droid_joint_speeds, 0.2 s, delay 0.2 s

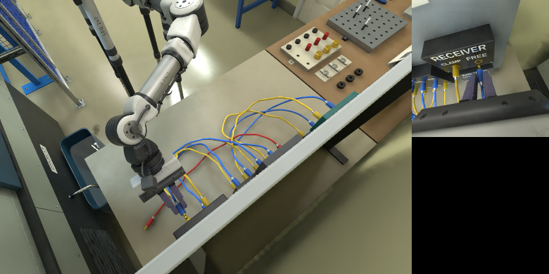R joints -9 103 96 69 118 69 -70, 963 -272 214, 71 2 -71, 3 -100 0, 14. Torso joints 676. Base. Camera 1066 -259 769, -35 24 -90, 58 82 -1

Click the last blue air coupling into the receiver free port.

[0.04, -0.02, 0.00, -0.12, -0.01, -0.04, 0.07, 1.00, 0.000, 0.000, 0.000, 0.00]
